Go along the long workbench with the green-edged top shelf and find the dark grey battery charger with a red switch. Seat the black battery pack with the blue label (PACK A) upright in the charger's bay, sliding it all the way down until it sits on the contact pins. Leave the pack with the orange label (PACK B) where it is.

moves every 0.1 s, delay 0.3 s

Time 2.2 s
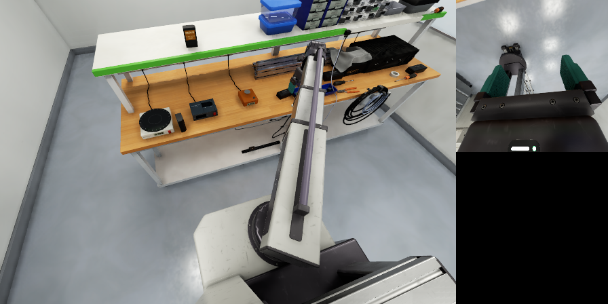C558 R596650445501600500596499529094e588601421

hold
B505500500
B516500500
B527500500
B528500500
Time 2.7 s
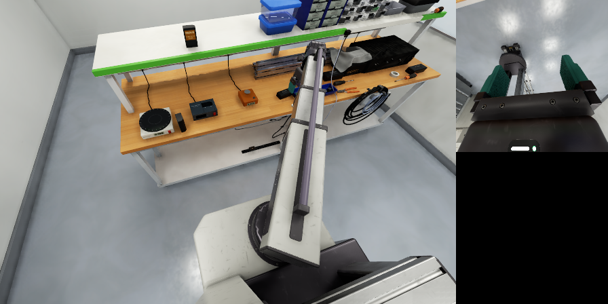C557 R596650445501600500596499529094e588601422

B518500500
hold
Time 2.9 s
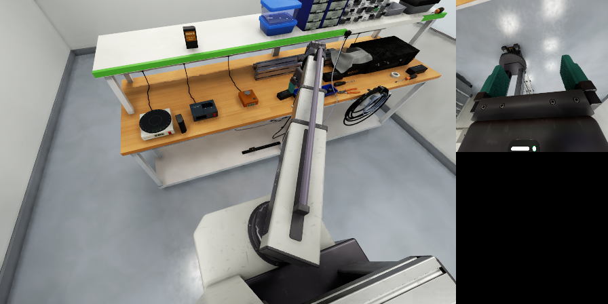C557 R596650445501600500596499529094e588601422

hold
hold
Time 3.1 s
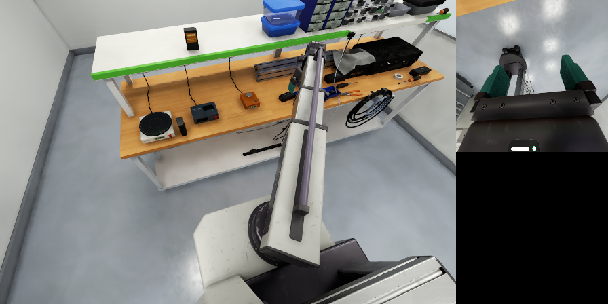C558 R596650445501600500596499529094e588601420

hold
hold
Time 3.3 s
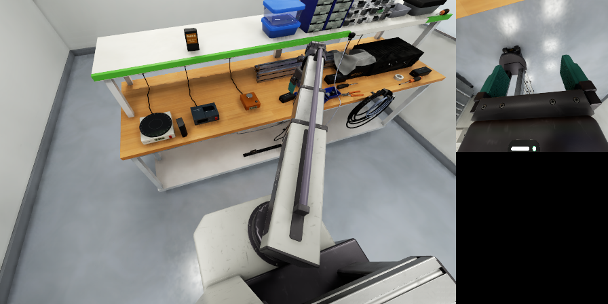C557 R596650445501600500596499529094e587601422

hold
hold
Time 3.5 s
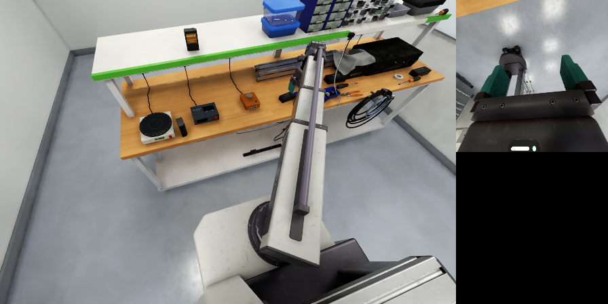C558 R596650445501600500596499529094e588601421

hold
R498500500
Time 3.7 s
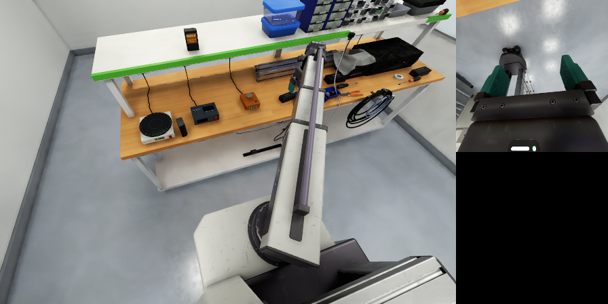C558 R596650445501600500596499529094e588601422

R496500499
R491500499
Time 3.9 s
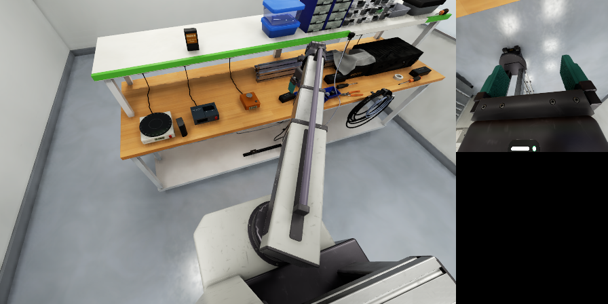C558 R596650445501600500596499529094e588601421

R487500499
R482500499500499500500
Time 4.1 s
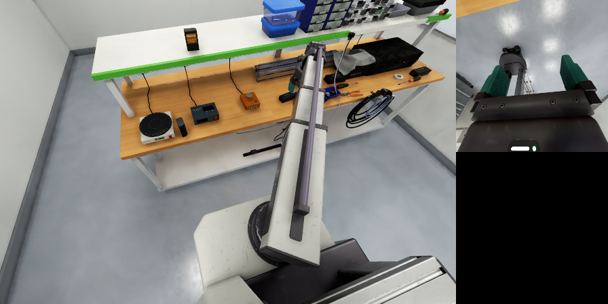C558 R595650445501600500596499529094e587601421

R479500499
R474500498
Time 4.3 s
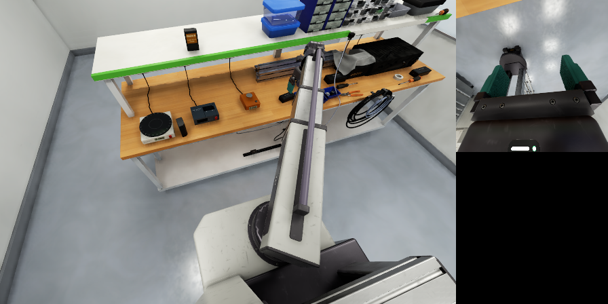C558 R593650445501600500596499529094e585601421

R470500497500499500496
R466500497
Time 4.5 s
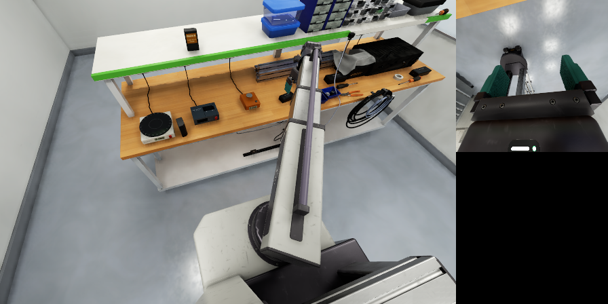C558 R589650445501600500595499530094e582601421

R463500498500499500495
R460500498500499500505
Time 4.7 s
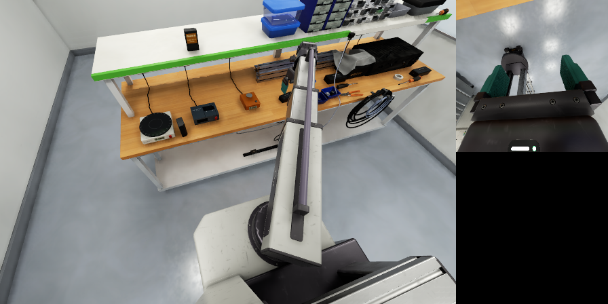C558 R583650444501600500595499530094e577601420

R458500498
R455500497500499501500
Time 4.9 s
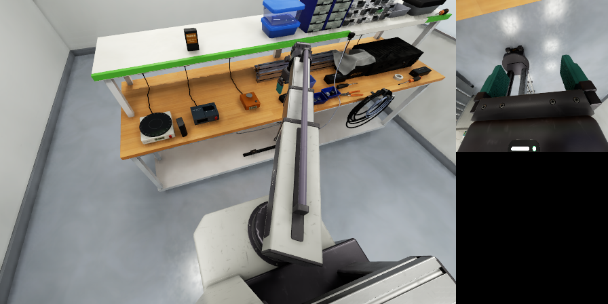C558 R576650444502600500595498531089e571601419

R452500496500499501496
R448500495
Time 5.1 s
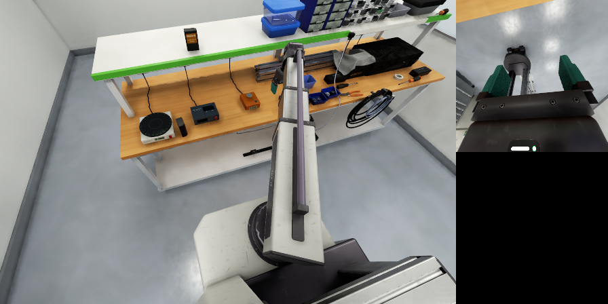C558 R568650443502600500595498532089e564601419

R446500494500498500500
R444500495
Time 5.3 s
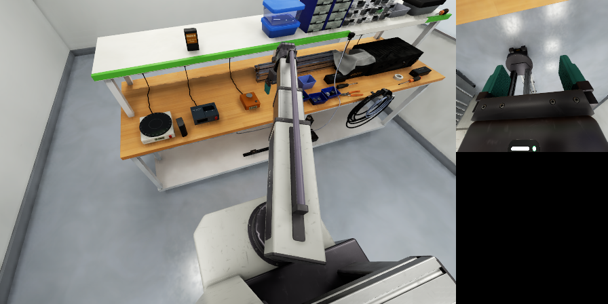C558 R559650443501600500595499532085e556601418

R443500495500498500496
R442500496
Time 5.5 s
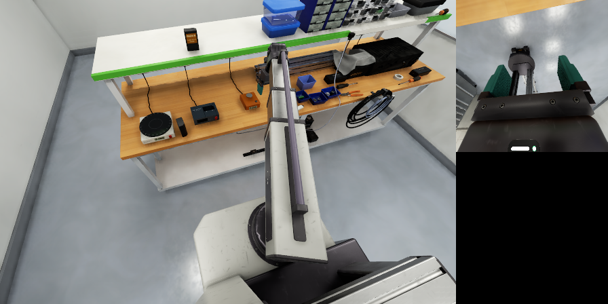C558 R549650442501600500594498533085e547601417

R443500496500499501500
R443500497500499501500
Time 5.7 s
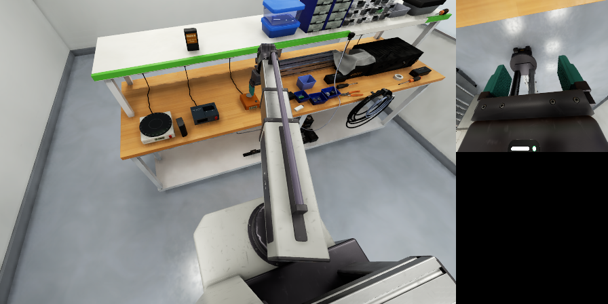C558 R538650441502600501594498534081e538601416

R442500498500498501496
R441500498
